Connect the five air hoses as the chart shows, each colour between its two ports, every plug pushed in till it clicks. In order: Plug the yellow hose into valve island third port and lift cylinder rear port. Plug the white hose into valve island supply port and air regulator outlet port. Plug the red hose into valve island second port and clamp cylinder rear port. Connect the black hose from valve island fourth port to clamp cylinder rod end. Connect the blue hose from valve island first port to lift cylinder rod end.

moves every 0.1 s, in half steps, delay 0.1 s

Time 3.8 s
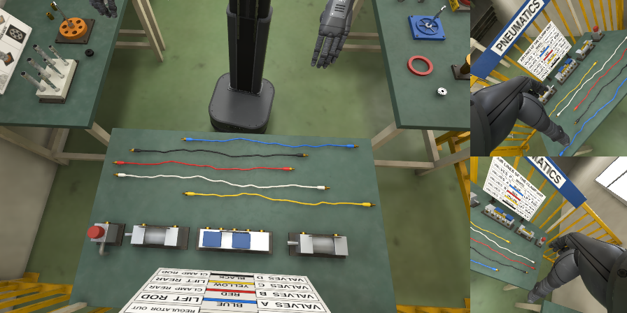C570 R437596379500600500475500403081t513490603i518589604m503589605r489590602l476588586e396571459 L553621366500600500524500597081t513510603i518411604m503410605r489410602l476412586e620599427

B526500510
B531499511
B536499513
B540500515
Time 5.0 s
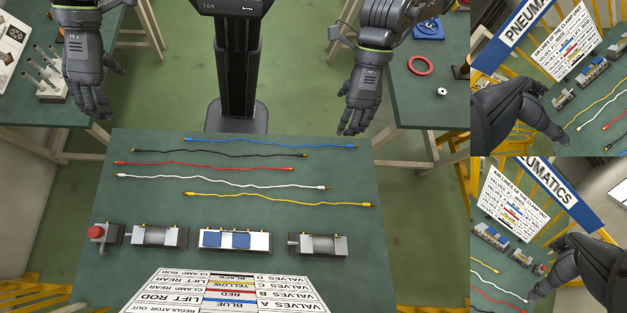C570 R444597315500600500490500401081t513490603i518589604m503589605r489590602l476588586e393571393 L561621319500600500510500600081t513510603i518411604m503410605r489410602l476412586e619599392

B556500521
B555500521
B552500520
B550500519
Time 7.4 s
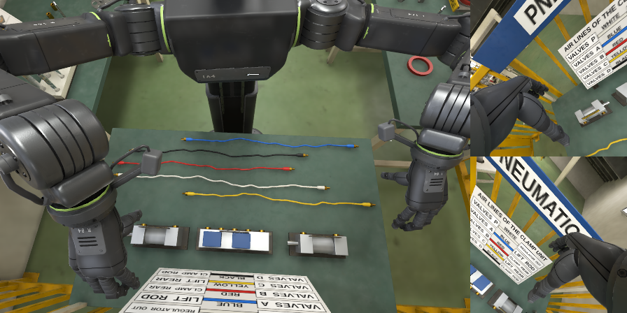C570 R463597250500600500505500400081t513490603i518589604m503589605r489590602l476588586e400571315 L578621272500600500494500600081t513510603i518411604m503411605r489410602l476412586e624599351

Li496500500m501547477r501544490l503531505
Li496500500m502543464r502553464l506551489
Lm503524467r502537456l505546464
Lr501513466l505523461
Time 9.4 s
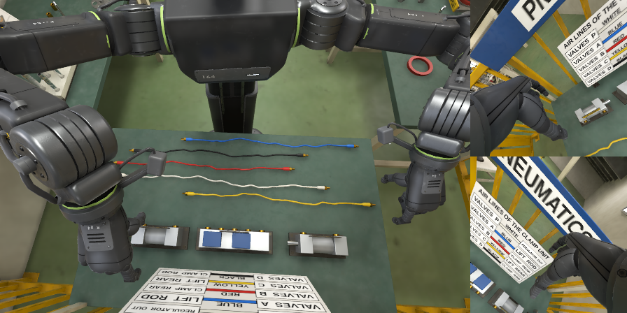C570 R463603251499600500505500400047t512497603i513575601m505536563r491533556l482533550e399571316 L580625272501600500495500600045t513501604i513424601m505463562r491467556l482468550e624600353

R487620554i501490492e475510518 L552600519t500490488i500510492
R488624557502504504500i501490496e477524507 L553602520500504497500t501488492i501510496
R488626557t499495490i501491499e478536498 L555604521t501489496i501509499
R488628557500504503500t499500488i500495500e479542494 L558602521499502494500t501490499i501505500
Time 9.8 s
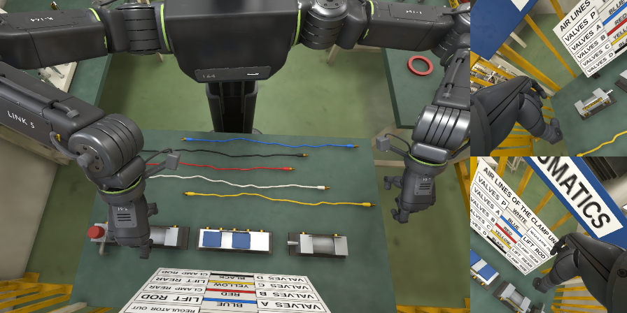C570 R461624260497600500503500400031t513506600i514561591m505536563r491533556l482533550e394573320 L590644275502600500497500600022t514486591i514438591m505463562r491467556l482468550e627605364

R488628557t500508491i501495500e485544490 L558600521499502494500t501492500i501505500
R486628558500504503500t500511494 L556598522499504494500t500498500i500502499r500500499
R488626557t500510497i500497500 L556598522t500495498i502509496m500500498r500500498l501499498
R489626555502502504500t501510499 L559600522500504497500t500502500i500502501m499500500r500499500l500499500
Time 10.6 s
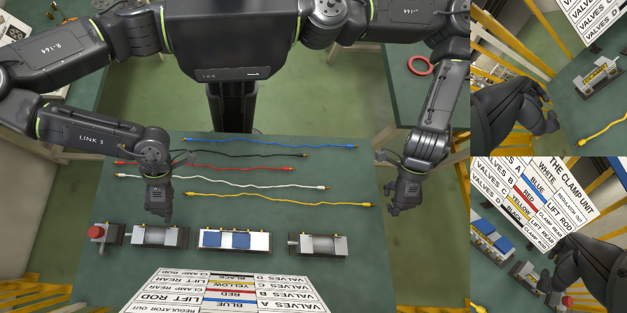C570 R458664276494600500499500400010t514521590i515551589m505536561r492533555l482533549e392588314 L608675280506600500500500600006t515475589i516448590m505463562r491466555l482467549e627607372

R486628558t501501501i499506502r500500501l500500501e512580476 L556604520498504496500t500503501i499495501m500500501r500500501
R485624563500502503500e516580477 L553606520498504496500i499497501
R487624564500504503500t500501500e520582478 L551606520e499514482
R488626562 L548606521501504496500
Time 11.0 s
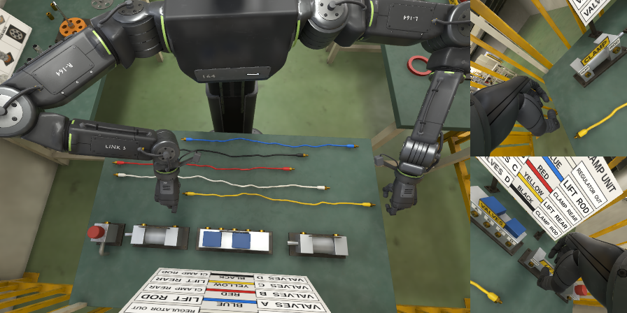C570 R456684285492600500497500400011t515523591i515556592m505537562r492533556l482533550e393601310 L617692283508600500502500600009t515476590i515445591m505463562r492466555l482467550e627609370

R489628558499504502500e514610498 L546606519
R490630554e505626519 L543606517501502496500
R491628546499502502500e497632539 L534600515498502496500
R489620540500502503500e499618543 L526590513
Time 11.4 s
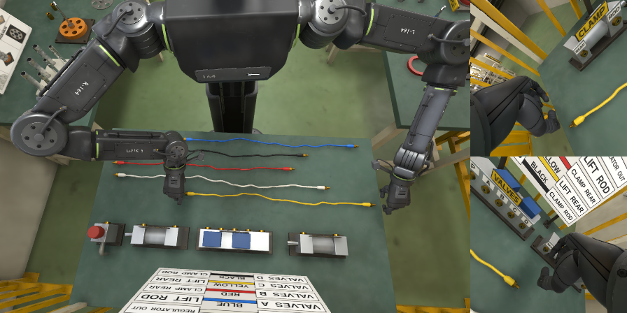C570 R454708294490600500495500400011t514523591i515556592m505537562r492533556l482533550e396623310 L626712286510600500504500600010t515477590i514444592m505463562r492466556l482467550e626616363

R490602528e501594540 L515574510500502497500
R493580518e501568534 L509558508
R495550509 L503536505
hold
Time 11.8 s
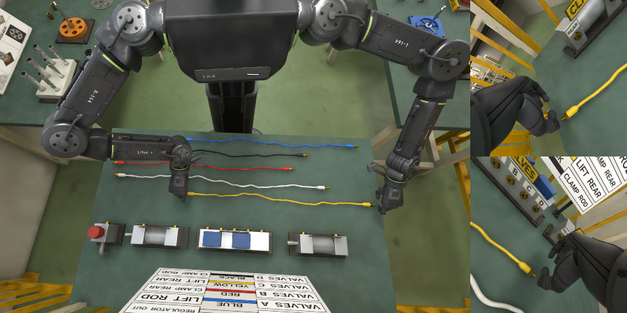C570 R453722298489599501495500400011t514523591i515556592m505537562r492533556l482533550e396636316 L628722287511599500505500600010t515477590i514444592m505463562r492466556l482467550e624622359

L500506503
hold
hold
hold
hold
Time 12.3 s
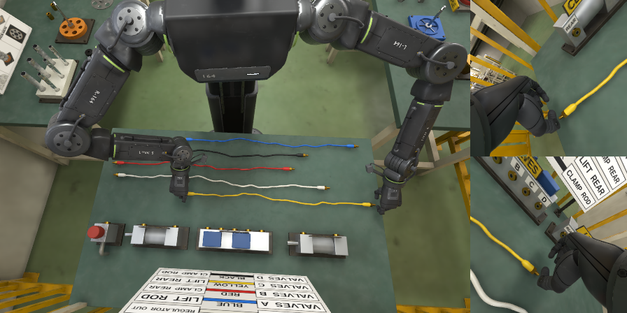C570 R453724298489599501495500400011t514523591i515556592m505537562r492533556l482533550e396637317 L629723287511599500505500600010t515477590i514444592m505463562r492466556l482467550e624623359

hold
R496498502 L496496502
hold
hold
L497496503
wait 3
R510520500 L489520501
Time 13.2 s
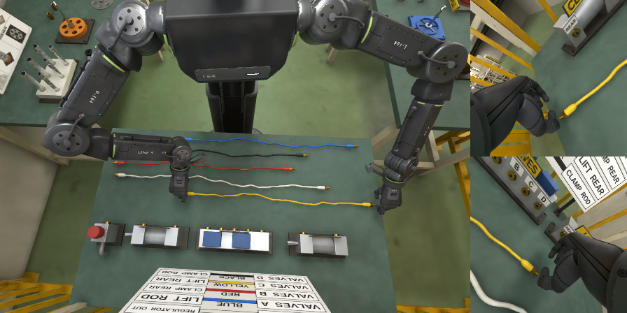C570 R453723298489599501495500400011t514523591i515556592m505537562r492533556l482533550e396637317 L628723287511599500505500600010t515477590i514444592m505463562r492466556l482467550e624623359

R520542501498502499500 L480544502
R520560501 L479564504499500502500
R516566500 L485568503
R507560501e530534498 L490562502
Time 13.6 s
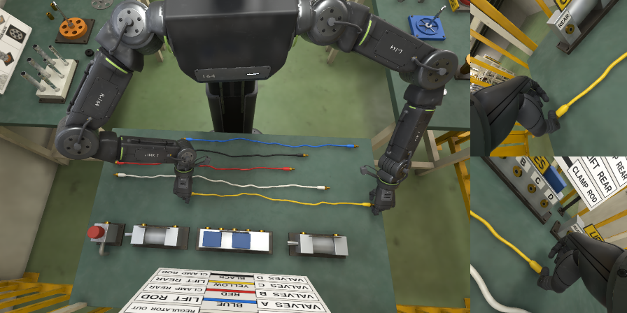C570 R455730298489599501494500400011t514523591i515556592m505537562r492533556l482533550e399641316 L626730287510599500505500600010t515477590i514444592m505463562r492466556l482467550e622628358

R502548501e524524499 L495550503
R499530502 L496532502
R499516502
hold
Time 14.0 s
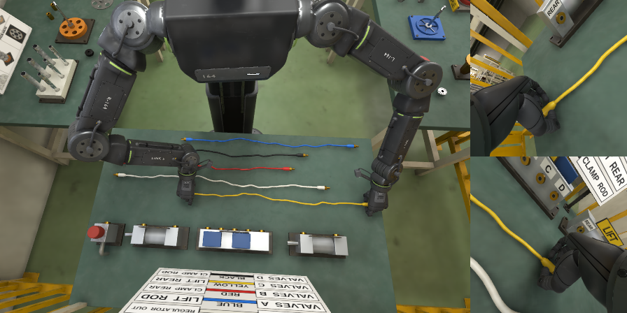C570 R456738298490599500494500400011t514523591i515556592m505537562r492533556l482533550e404646316 L625738287510600499505500600010t515477590i514444592m505463562r492466556l482467550e619636357

L499500502
hold
Rt500503500i500497500 Lt500498500i501503500
Rt500505500i500495500 Lt500495500i501505500
Li501505500
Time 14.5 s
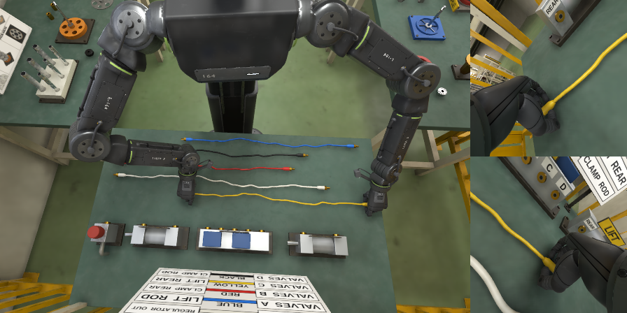C570 R456738297490599500494500400008t514525591i515554592m505537562r492533556l482533550e404646316 L625738287510599499505500600007t515475590i515447592m505463562r492466556l482467550e619637357

Ri501495500 Li500505500
Rt500498499i500498499 Lt500501500i500502499
Rt500502498i501496498m500500499r500501498l501500499 Lt500498498i500505497m500500498r500500498l500500499
Rt501506496i501493496m500500497r500500497l501500498 Lt501494496i502507495m500500497l500500498
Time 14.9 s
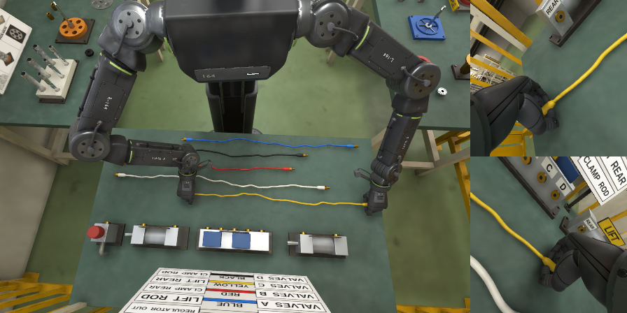C570 R456738297490599500494500400007t514525591i515552592m505537562r492533556l482533550e404646316 L625738287510599499505500600006t515474591i515449592m505463562r492466556l482467550e619637357

Rt501508496 Lt501492496r500500497
Rt501508497i501493497m500500497r500500498l501500498 Lt501492497i501507498m500500497l501500498
Rm500500497r500500498l501500498 Lr500500498l501500498
Rr500500498 Lm500500497r500500498
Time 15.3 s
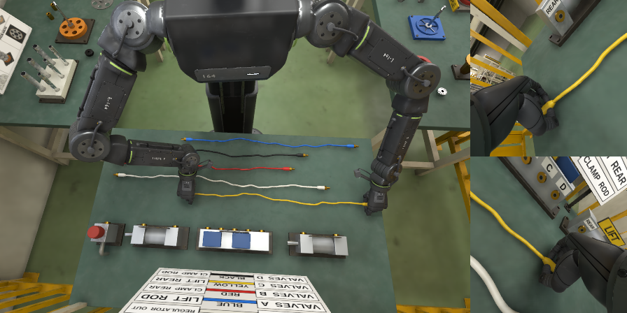C570 R456738297490599500494500400004t515527589i515550591m505537559r492534553l483533548e404646316 L625738287510599499505500600003t515473590i516451591m505463559r492466553l482467548e619637357

Ri501493497m500500497r500500498l500500498 Lt501491496i501507497r500500498l500500498
Rt501508497r500500498l500500498 Lm500500497r500500498l500500498
hold
Rm500500498r500500498l500500498 Lm500500498r500500498l500500498
R495490503 L493486505
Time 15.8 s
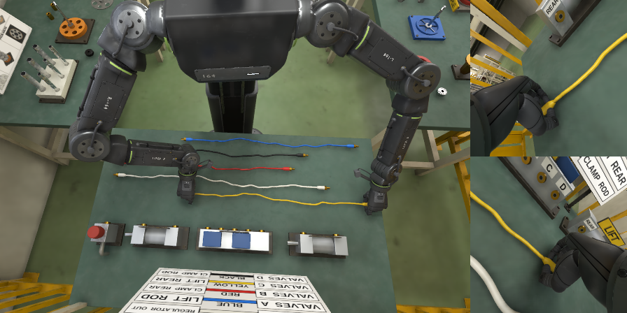C570 R456738297490599500494500400003t515528590i515550591m505537555r492533550l482533545e404646316 L625738287510599499505500600003t515473590i515451591m505463555r492467550l482467545e619637357

R487472507 L483466512m500499498r500499498l500499499
R469452513500494500500m500501498r500501499l500501499e450474524 L465444521498508499500
R448438523500482500500e421456544 L442426533498520499500
R430430533500472500500e398444569 L419418543498530499500
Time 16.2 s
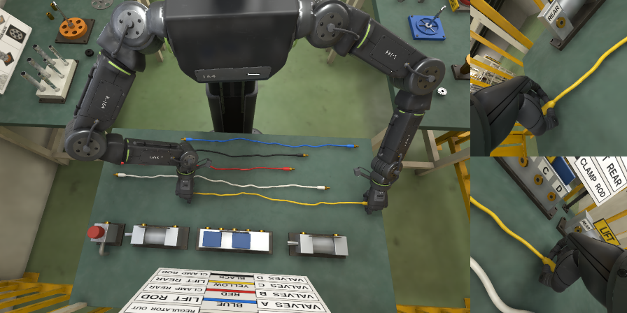C570 R455735298490599500494500400003t515528590i515550591m505537553r492533548l482533544e401644317 L623734288510599499506500600003t515472590i515451591m505462553r492466548l482466544e621634360

R415426542497462500500e388426587 L399416552498538499500
R405428547497458500500r499501499l500501500e387416612 L388420556498542499500
R400430550497456500500 L383426559500546500500r500499499l500499499
R398434554499454502500 L380432560500546500500
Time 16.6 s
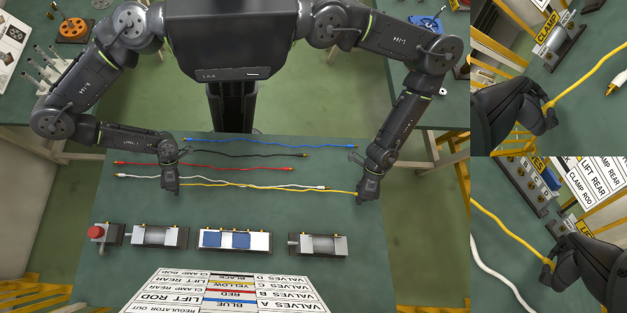C570 R442723304489599498512499401004t515528590i515550591m505538552r492534548l482534543e384634330 L609721295512599496524501597003t515472589i515451591m505462553r492466548l482466544e625623367

R395438557499454502500 L377436557500546500500
R394440564499454502500r500501500 L374444555499546502500
R395440570499454502500 L370454549499546502500i501508496r499499500
R398440575497454500500 L365464546500546500500
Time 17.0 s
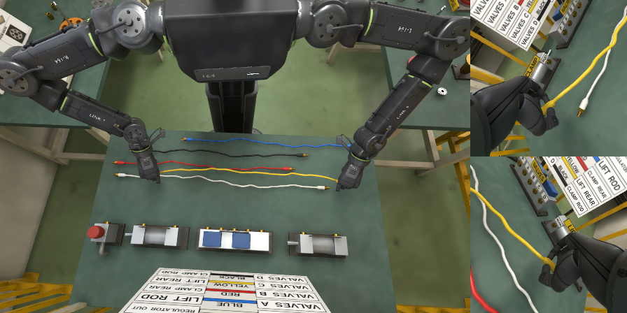C570 R426713312489599494537499407004t515528590i515550591m505538552r491535547l482535543e370617352 L590711303511599493547501588003t515472589i515451592m505462553r492465547l482465543e627615370

R403438579497454500500 L361470539498546499500
R418442583499454502500 L358478532498546499500
R439448585500454503500 L356486525498546499500e488554457
R484470561500454503500 L354494516500546500500e478570438
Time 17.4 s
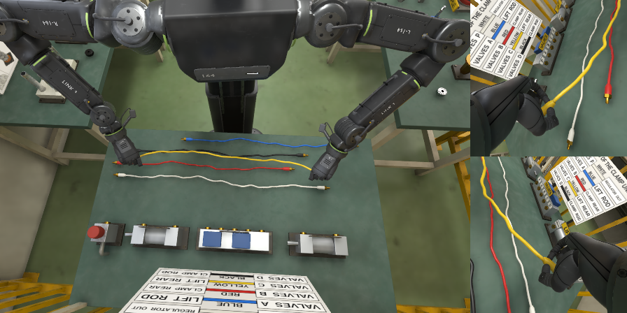C570 R410703323491599490559497419004t515528590i515550591m505538552r491536547l482535543e369601378 L568706309510599489568501574003t515472589i515451592m505462553r491464547l482465543e626618369

R533498519500454503500 L351502506500546500500e468580422
R574524475500454503500 L352510496500546500500
R595542446499454502500 L353518484498546499500
R599546438500458500500 L367522480498542499500
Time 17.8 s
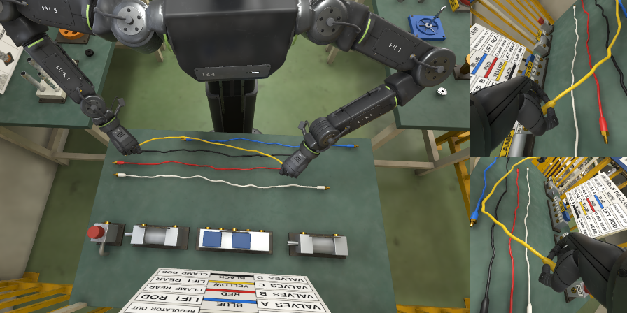C570 R412701329491599487578499437004t515528590i515550591m505538552r491536547l482535543e370597380 L544706311507599487584501554003t515472589i515451592m505462553r491464547l482465543e621630358

R588542445498466499500 L388520479497536500500
R574534457498472499500 L410518484499530502500
R564526459498474499500 L422516486499528502500
R560526454499474502500 L419520483498528499500
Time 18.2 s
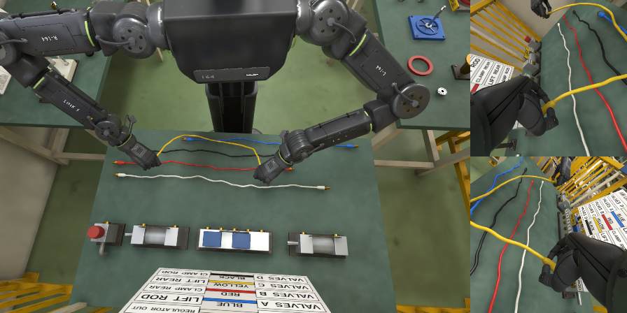C570 R426708319494599485589499455004t515528590i515550591m505538552r491536547l482535543e368607361 L524709307505599485594501535003t515472589i515451592m505462553r491464547l482465543e611642344

R564530446500470500500e515590471 L412524475498530499500e429526419
R567534436500466500500 L403528468498532499500e417522412
R573540425498460499500 L390532458498536499500
R576542422498458499500 L385538451498540499500
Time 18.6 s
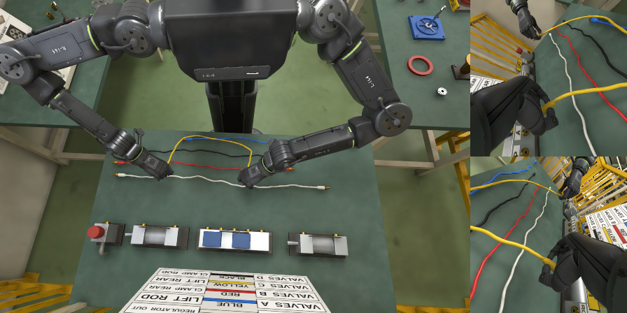C570 R437714309496599484596500472004t515528590i515550591m505538552r491536547l482535543e372625354 L508714303502599483599500517003t515472589i515451592m505462553r491464547l482465543e596648328

R572540424497462500500 L389540446497538500500
R561536431497470500500 L406538447497530500500
R545532444 L431534452499518502500
R530524460500490500500 L456526465
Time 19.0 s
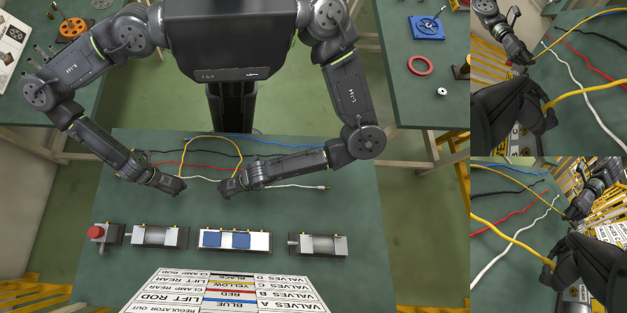C570 R448721296499599483600499491004t515528590i515550591m505538552r491536547l482535543e379639344 L491721294500599483600500497003t515472589i515451592m505462553r491464547l482465543e578647315

R516514477 L478516480
hold
R504500498497500500500
hold
